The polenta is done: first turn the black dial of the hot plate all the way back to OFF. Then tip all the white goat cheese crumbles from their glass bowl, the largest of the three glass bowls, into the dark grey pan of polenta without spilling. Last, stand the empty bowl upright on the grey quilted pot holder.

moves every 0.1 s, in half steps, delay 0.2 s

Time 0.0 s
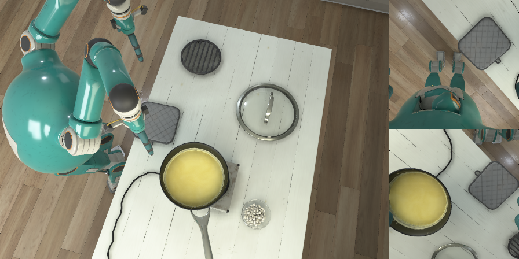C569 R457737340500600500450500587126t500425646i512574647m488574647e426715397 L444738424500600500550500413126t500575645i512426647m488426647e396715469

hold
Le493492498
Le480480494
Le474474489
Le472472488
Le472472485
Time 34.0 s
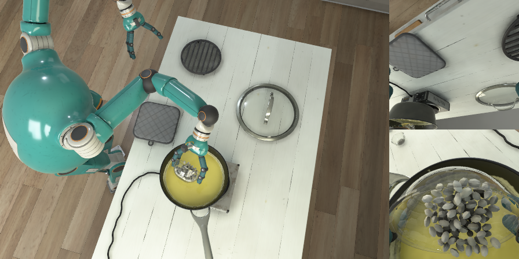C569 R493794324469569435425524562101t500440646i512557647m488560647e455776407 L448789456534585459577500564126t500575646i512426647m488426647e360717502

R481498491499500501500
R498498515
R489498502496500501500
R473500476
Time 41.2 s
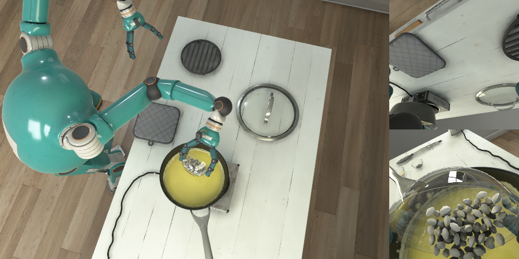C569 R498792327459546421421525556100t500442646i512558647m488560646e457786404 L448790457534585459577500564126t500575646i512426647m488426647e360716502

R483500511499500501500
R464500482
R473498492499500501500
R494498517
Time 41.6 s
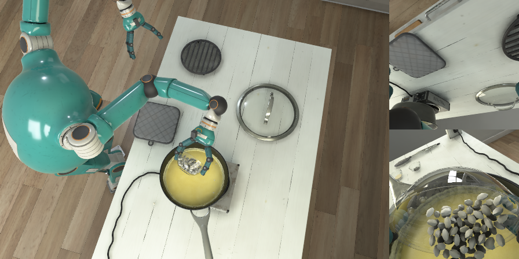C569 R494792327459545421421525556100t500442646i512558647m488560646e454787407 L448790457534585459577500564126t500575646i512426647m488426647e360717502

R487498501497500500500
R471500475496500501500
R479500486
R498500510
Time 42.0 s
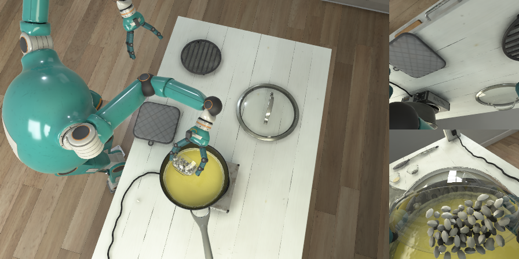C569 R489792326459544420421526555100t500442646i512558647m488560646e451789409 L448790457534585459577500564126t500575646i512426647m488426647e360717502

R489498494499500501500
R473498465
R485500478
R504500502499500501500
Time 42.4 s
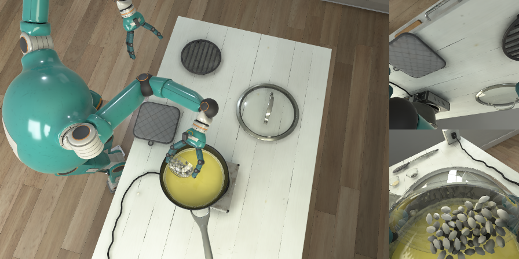C569 R486792324458542420420526555100t500442646i512558647m488560646e450790409 L448790457534585459577500564126t500575646i512426647m488426647e360717502

R496500490e501498499
R480498464499500501500e504498499
R491498476499500501500e507500496
R511500498e507502493
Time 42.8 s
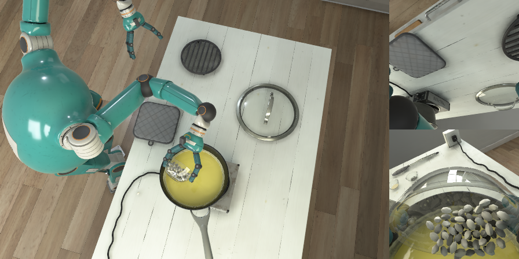C569 R484792320458541419420525555100t500442646i512558647m488560646e451790409 L448790457534585459577500564126t500575646i512426647m488426647e360717502

R505498482499500501500e510500490
R489500459e513502488
R500502473499500501500e512504489
R520500498497500500500e510500490
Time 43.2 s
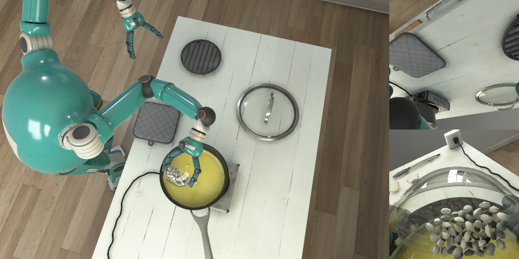C569 R484792315458540419420525554100t500442646i512558647m488560646e453790407 L448790457534585459577500564126t500575646i512426647m488426647e360717502

R512500486496500501500
R496498463
R507498478
R525498504499500501500
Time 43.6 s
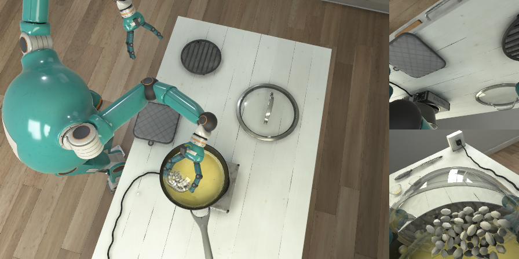C569 R485792311457538418420526554100t500442646i512558647m488560646e456791404 L448790457534585459577500564126t500575646i512426647m488426647e360716502

R520496492
R504496469
R515496486499500501500
R533498513
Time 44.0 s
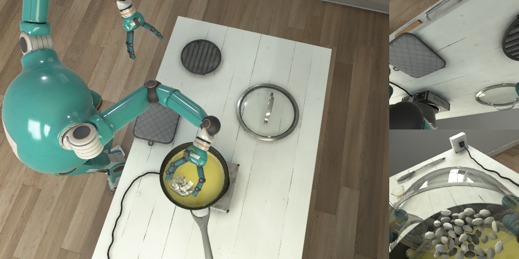C569 R488791307457537418420525554100t500442646i512558647m488560646e459791401 L448790457534585459577500564126t500575646i512426647m488426647e360716502

R527498502
R511500479499500501500
R519502496
R534502525499498501500
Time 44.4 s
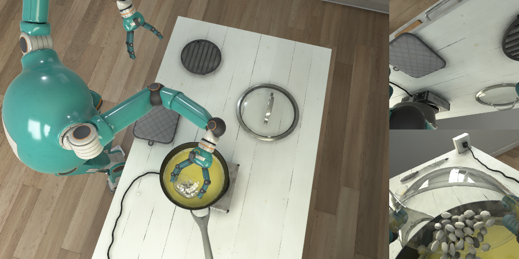C569 R493791306456536418420525554100t500442646i512558647m488560646e462791398 L448790457534585459577500564126t500575646i512426647m488426647e360716502

R524498514
R505500490497500500500
R511502506
R526502534499500501500
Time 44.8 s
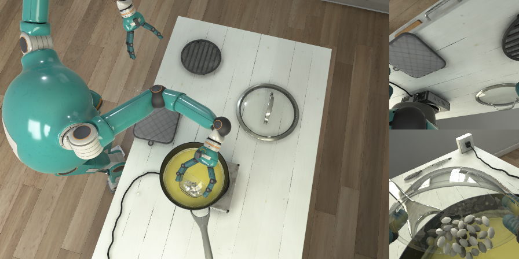C569 R498791308456535417419525553100t500442646i512558647m488560646e464791396 L448790457534585459577500564126t500575646i512426647m488426647e360716502

R516500520
R500500494499500501500
R508500506
R523500533499500501500e501490501
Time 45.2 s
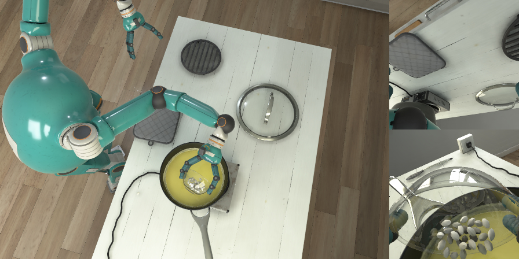C569 R501792311456534417419525553100t500442646i512558647m488560646e464791396 L448790457534585459577500564126t500575646i512426647m488426647e360716502

R509498522
R490498498499500501500
R500498511
R517498536499500501500
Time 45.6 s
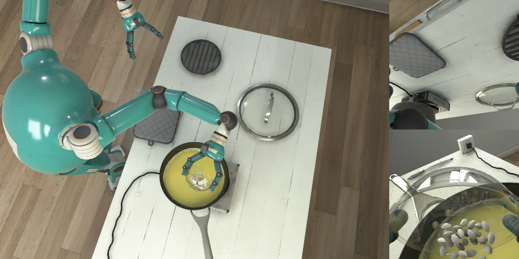C569 R503792314456532416419525553100t500442646i512558647m488560646e464791396 L448790457534585459577500564126t500575646i512426647m488426647e360716502

R506500521
R486500494499500501500
R489500502499500501500
R503500527
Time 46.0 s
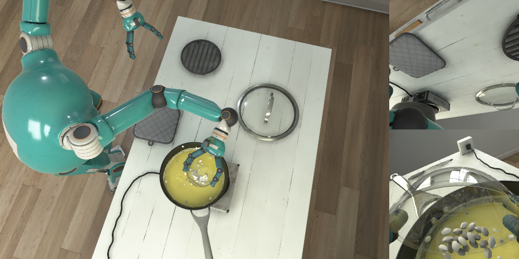C569 R503792317456531416419525552100t500442646i512558647m488560646e463791397 L448790457534585459577500564126t500575646i512426647m488426647e360716502

R502500526499500501500
R493498510
hold
hold
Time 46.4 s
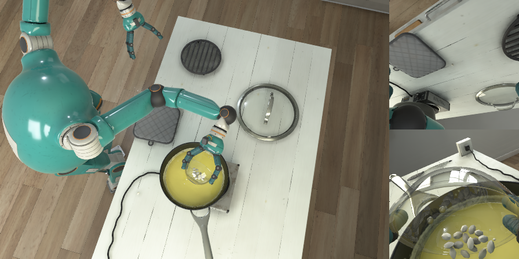C569 R502792321456530416418525552100t500442646i512558647m488560646e461792399 L448790457534585459577500564126t500575646i512426647m488426647e360716502

hold
hold
hold
hold
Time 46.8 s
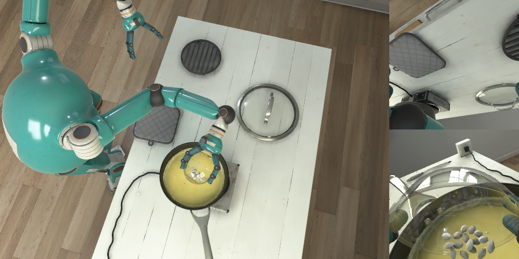C569 R502792320456530416418525552100t500442646i512558647m488560646e461792399 L448790456534585459577500564126t500575646i512426647m488426647e360716502

hold
hold
hold
hold
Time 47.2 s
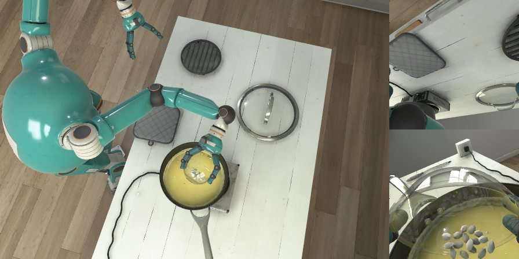C569 R502792320456530416418525552100t500442646i512558647m488560646e461792399 L448790456534585459577500564126t500575646i512426647m488426647e360716502

R500500511497500500500
R499500517496500501500
R490500504497500503500
R481500491497500503500
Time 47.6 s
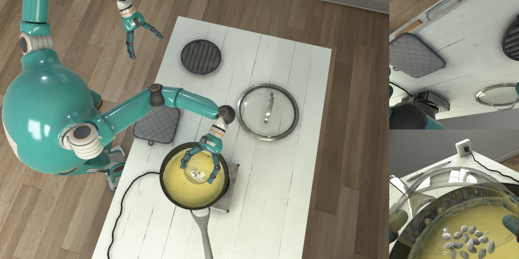C569 R502792322456529415418525552100t500442646i512558647m488560646e460792400 L448789456534585459577500564126t500575646i512426647m488426647e360716502

R494502511
R511500533497500503500
R498498515
R478498488497500503500
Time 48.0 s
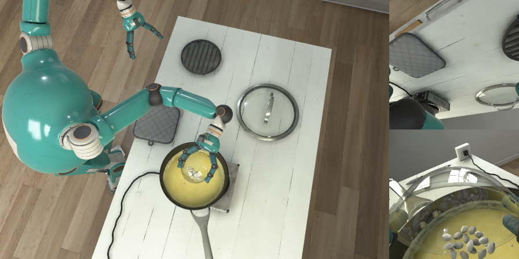C569 R500792324455527415418525551100t500442646i512558647m488560646e459794401 L448789456534585459577500564126t500575646i512426647m488426647e360716502

R489498500
R506498524497500503500
R495500507e495498507
R477502481496502501500
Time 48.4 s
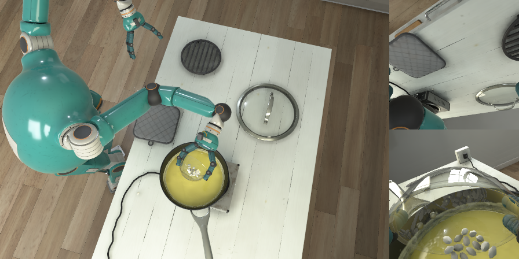C569 R499791325455524414417525551100t500442646i512558647m488560646e457795402 L448789456534585459577500564126t500575646i512426647m488426647e360716502

R485500495
R502500523497500503500
R495498507
R480498481497500503500
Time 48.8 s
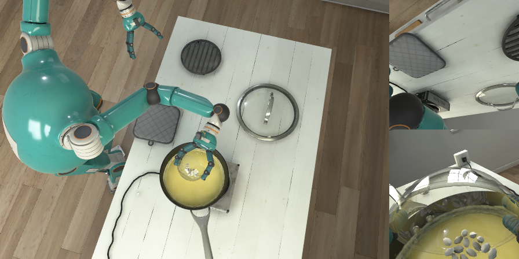C569 R496792325454522414417525551100t500442646i512558647m488560646e456796403 L448789456534585459577500564126t500575646i512426647m488426647e360717502

R489496491
R505496514497500503500
R496498501
R478502476496500501500
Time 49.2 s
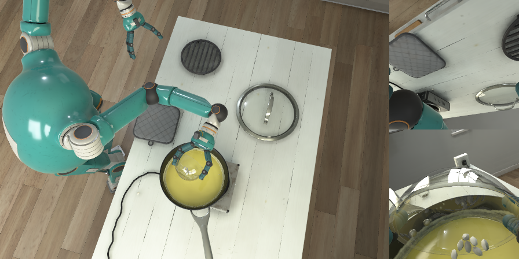C569 R495791325454520414417524550100t500442646i512558647m488560646e455797404 L448789456534585459577500564126t500575646i512426647m488426647e360717502

R489502488
R507502513497500503500
R499500499
R481500471497500503500
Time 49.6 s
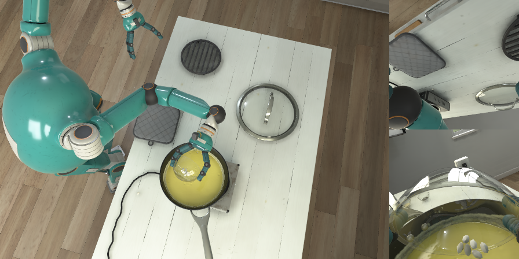C569 R493791324454517413417524549100t500442646i512558647m488560646e454799404 L448789456534585459577500564126t500575646i512426647m488426647e360717502

R493498487
R511498515497500503500
R501498499e500496500
R483498472496500501500
